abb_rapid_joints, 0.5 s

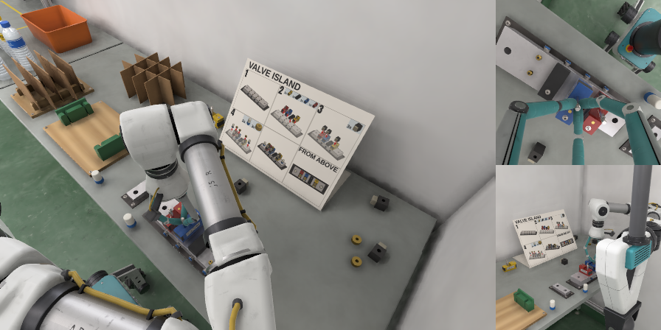R joints 94 73 -79 134 -85 96 147, 339 -239 105, 5 1 -100, -8 100 1, 2, tips 0 -9 198, 6 4 198, -5 3 198. Torso joints 304. Base. Camera 172 -570 696, 51 42 -75, 65 -76 2
MoveAbsJ [94.3,73.3,-79.2,134.2,-85.0,96.0,146.6], vmax, fine, tool0;
g_MoveTo 1.9;
Set_thumb [0.0,-9.1,198.0];
Set_index [6.2,3.6,198.4];
Set_middle [-5.1,2.6,198.2];
Set_torso [303.9];
Set_base [0.0,0.0,0.0];

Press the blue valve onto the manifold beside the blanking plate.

MoveAbsJ [92.9,73.6,-79.9,134.3,-86.7,94.7,146.3], vmax, fine, tool0;
g_MoveTo 44.7;
Set_thumb [0.0,20.4,184.2];
Set_index [-27.1,-24.8,175.4];
Set_middle [23.9,-16.4,181.2];
Set_base [0.0,0.1,0.0];
